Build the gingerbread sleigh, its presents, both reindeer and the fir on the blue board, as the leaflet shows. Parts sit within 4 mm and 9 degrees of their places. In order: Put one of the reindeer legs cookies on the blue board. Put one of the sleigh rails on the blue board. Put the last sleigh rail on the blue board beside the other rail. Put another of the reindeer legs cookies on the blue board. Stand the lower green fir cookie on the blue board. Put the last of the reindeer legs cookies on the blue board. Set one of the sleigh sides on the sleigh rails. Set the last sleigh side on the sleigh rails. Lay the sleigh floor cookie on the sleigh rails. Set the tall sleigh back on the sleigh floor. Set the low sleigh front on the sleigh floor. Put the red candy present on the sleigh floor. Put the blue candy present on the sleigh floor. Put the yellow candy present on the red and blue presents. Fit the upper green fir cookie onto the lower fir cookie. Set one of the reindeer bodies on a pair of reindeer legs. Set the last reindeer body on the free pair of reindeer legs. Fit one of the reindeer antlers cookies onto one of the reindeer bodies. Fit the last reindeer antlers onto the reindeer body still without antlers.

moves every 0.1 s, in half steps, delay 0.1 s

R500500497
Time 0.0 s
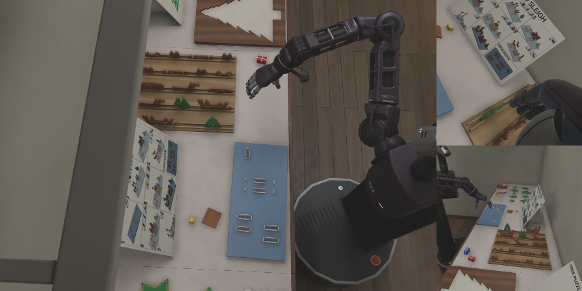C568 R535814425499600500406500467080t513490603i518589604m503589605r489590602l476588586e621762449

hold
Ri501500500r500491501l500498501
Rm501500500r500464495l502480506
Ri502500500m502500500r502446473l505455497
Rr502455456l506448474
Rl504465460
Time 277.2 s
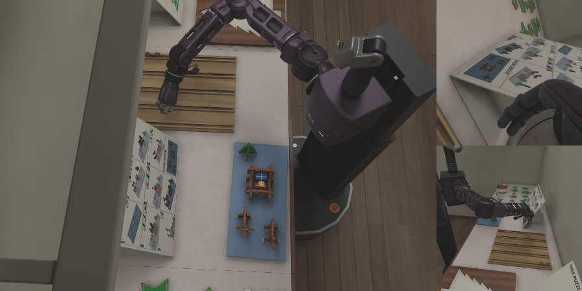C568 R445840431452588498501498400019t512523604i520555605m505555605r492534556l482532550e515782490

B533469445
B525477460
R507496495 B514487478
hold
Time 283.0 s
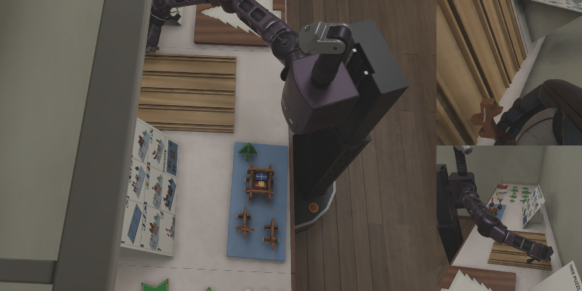C568 R427856498448585501497500400003t512531604i520547605m505547605r492534550l482534545e508794507

R504498493t501506499i499496499m500497499
R513496469t501505499i499497499
R524496442m500498499r500501500l500500501
R535496414t501504498i500498499r500501501
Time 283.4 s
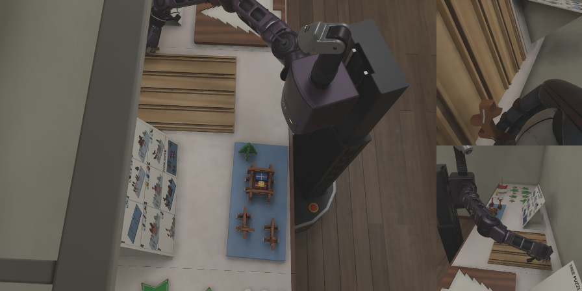C568 R427856496448586501497500400004t512530605i520547606m505548605r492535548l482535543e509793508

R541498398t500503498m500499499r500500502l500499502
R545498391497500500500t500502499m500499500l501499502
R545500391t500505499r500499502
R545502393t501509498i499496499m500496499
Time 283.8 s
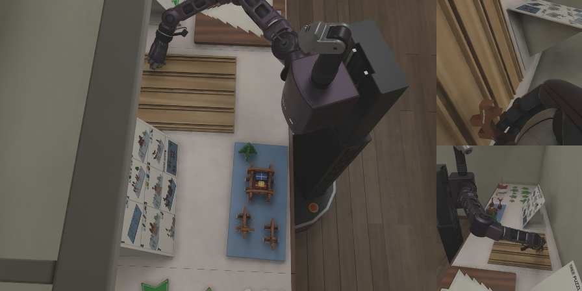C568 R435856477448585501497499400005t512529604i520547605m505548605r492535550l482534545e515790512

R545504391498500499500t502515495i498494498m500493497r500501499l500501499
R544504392t502512496m500494497r500501498
R545504393498502499500t501509497m500495498l500500498
R547502395t501506498i499495498m500496498r499501498l500500498e473502485
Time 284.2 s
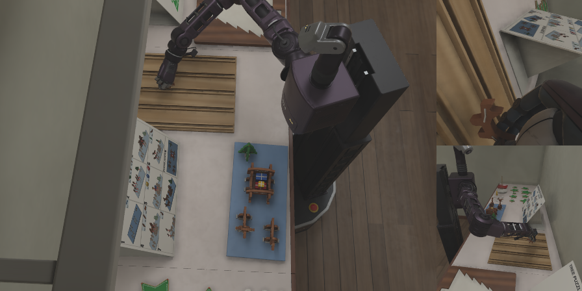C568 R444857455448586501496499400003t512531604i520547605m506547605r492535550l482534545e515790512

R547502395498500499500t501505499i500496499m500497499l500500499e469514478
R536500410497500500500t501504499i500497499m499498499r499500500e472520478
R528504429i500498499r500499502l500500502
R514502459497502500500t500504499
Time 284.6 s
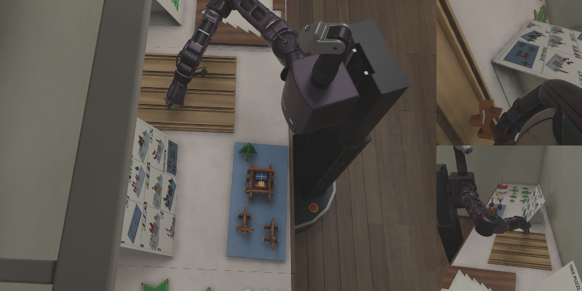C568 R453857435449586500496498400004t512530604i520546605m506547605r491536548l482534544e509793508

Rt500503499m500499499r500499502l501499502
Ri500498500r500499502l501499502
hold
Rt501506498i499497499m500497499r500500501
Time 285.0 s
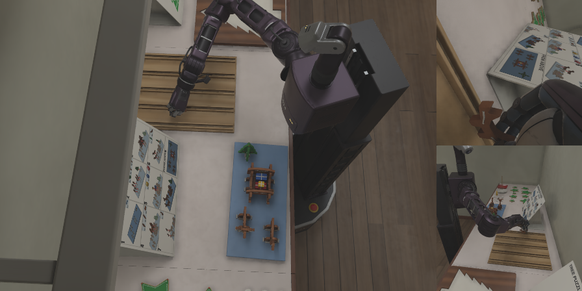C568 R455857430449586499495497400005t512529604i520547605m505548605r491534551l482533546e507795506

Rr500501500
Rt501505499l500501499 B497503500
Rt501506499r500500499 B490510500
Rt501507498i499496499 B480521500
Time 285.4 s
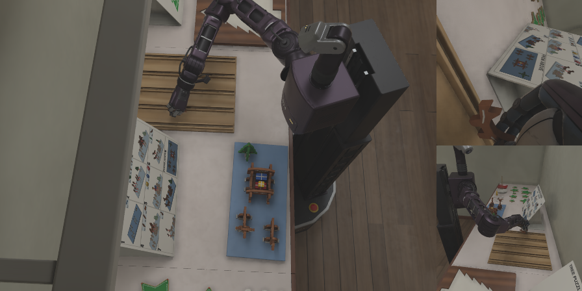C568 R455858430449586499495496400004t512530604i520547605m505547605r491535552l482533547e508795506

R508494494502500501500i500497499r500500498l500500499 B470532500
Rt501505498 B462540500
Rt500504499i500498499m500498499 B458544500
R503500500t500503499r500500501l500500501 B458544500
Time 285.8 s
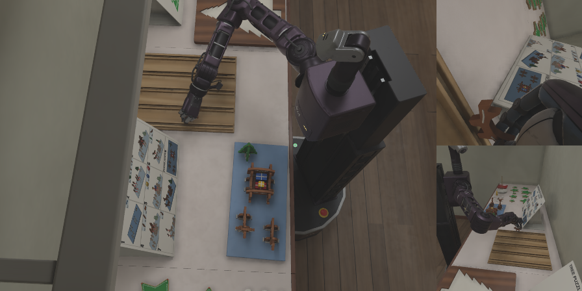C568 R469857422449586500495497400004t512530604i520547605m505547605r491535550l482534545e522795498

Rt500505499 B461541500
Rt501506498 B467535500
Rt501507498i499497499 B476525500
Rr500500499l501500499 B487513500
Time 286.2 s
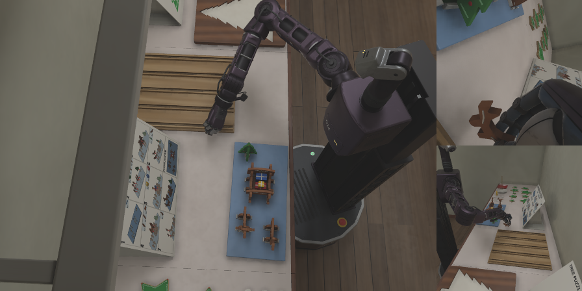C568 R490857410449586500495497400005t512530604i520547605m505548605r492535551l482534546e542795487

Rm500497498
Rt501507498i499496499m500496498
Rr500501499
Rt501508498r500501499l500501499
